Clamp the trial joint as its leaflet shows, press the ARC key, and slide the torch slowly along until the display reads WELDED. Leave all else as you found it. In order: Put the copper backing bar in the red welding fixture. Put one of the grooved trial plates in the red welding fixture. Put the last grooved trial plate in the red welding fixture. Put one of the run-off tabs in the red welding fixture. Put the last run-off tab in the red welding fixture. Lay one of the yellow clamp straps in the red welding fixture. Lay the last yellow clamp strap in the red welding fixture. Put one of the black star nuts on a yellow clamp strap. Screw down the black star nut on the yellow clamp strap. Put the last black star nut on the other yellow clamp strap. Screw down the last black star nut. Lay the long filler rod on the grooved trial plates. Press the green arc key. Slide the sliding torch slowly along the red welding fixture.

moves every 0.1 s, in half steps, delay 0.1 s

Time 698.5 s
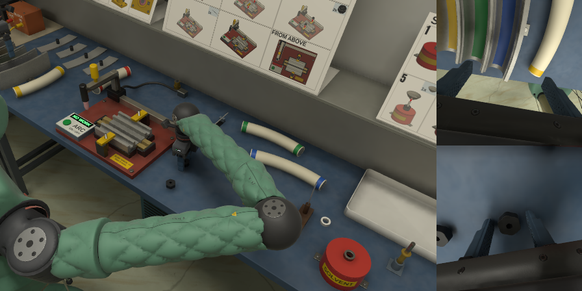C543 R488750486500600500534500594052e544678374 L301713592500600500580500439110e208712526

hold
hold
R501496496502500501460
R501496496502500501469
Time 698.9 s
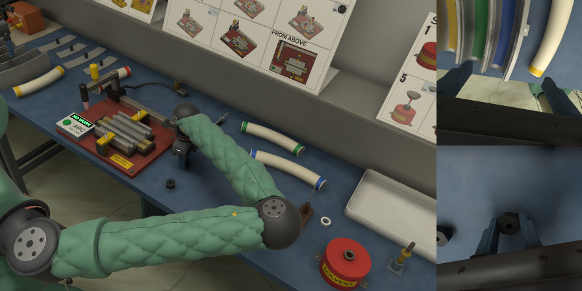C543 R488750486500600500534500594031e544678374 L301713592500600500579500439110e208712526

hold
R499498498
hold
hold
hold
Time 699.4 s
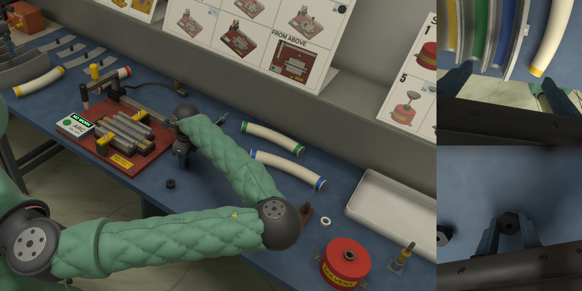C543 R488750486500600500534500594031e544679374 L301713592500600500580500439110e208712526

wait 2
R499482498e496484509
R492464500500498500500e495478511
R467456502501490498500
R439458505500480500500
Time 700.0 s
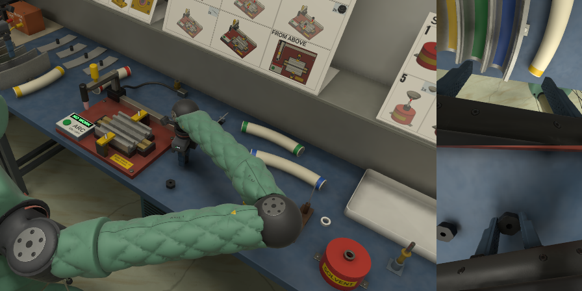C543 R485745487500600500531499595031e543675375 L301713592500600500580500439110e208712526

R416454507500472500500
R404452510500468500500e482464568
R399448509500466500500e477458573
R399446509499466502500e475458574
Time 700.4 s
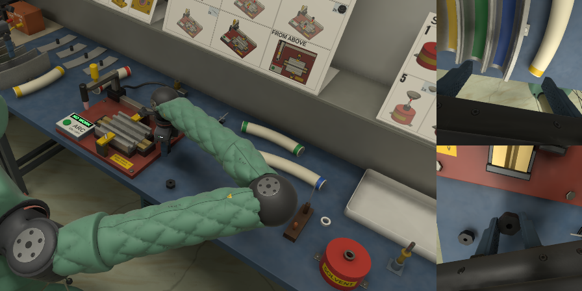C543 R466735489501600500510499600031e539667387 L301713592500600500580500439110e208712526

R400450509499468502500e471462579
R398456511499466502500e470466583
R392462511500466500500e464468592
R392468511500468500500e462470591
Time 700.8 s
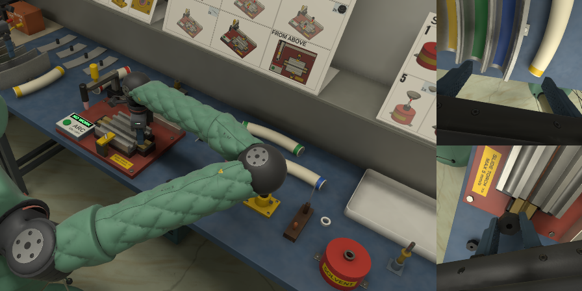C543 R444726492501600500485500599031e533659403 L301713592500600500579500439110e208712526

R399470509499470502500e461474585
R407470507499472502500e461478579
R422476505499476502500e464484569
R441486503502482501500e471492555
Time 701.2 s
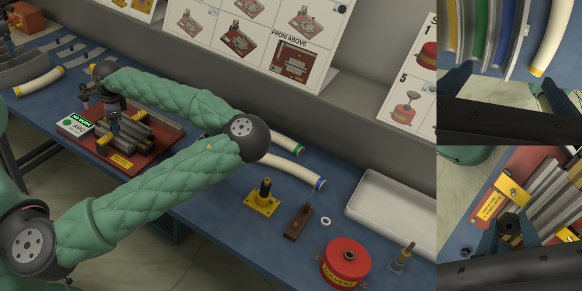C543 R425721494501600500465501594031e525653418 L301713592500600500579500439110e209712526

R465504501502490501500e484502539
R484516498499494502500e493510527
R495514497e497512518
R499504498e498508514
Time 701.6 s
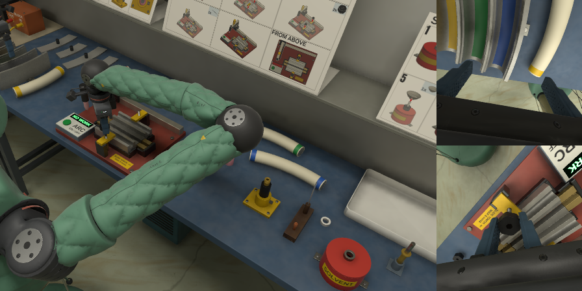C543 R420723495500600500460500592031e523653423 L301713592500600500579500439110e209712526

hold
hold
R501506498
R501514498502500499500
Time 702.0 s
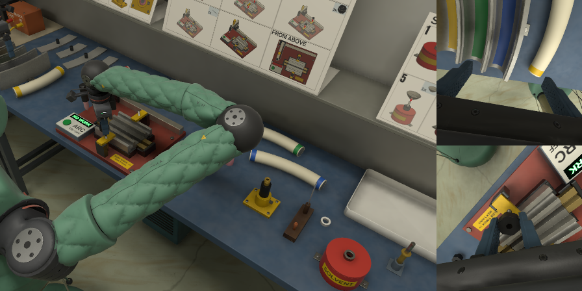C543 R419723495500600500460500592031e523653423 L301713592500600500580500439110e208712526

R501520496
R501520496
R501518496
R501516498
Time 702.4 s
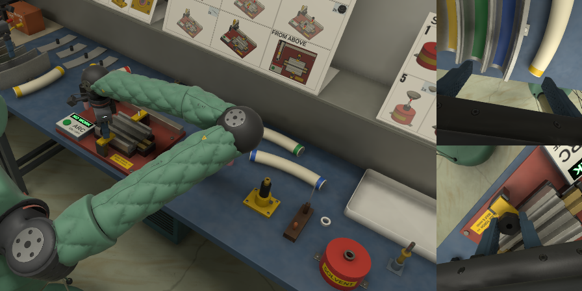C543 R420728495500600501460500592031e523655425 L301713592500600500580500439110e208712526

R501510498
hold
hold
R499502498500546500500e491484502
R499502498500592500500e480462499
